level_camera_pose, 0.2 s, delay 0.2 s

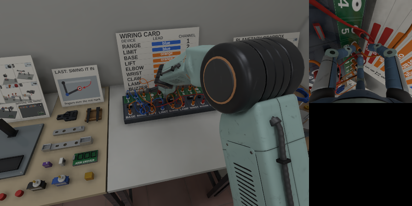R 71 521 619, 12 76 64, 21 -65 73, 33, tips 0 -22 147, 25 15 148, -20 11 147. Base. Camera 598, 0 72 70, 100 0 0
R518630405512576564521435573033t500500500i500500500m500500500 B500500500

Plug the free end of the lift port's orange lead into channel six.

R517617396512576564518435574025t500501500i493495499m501499500
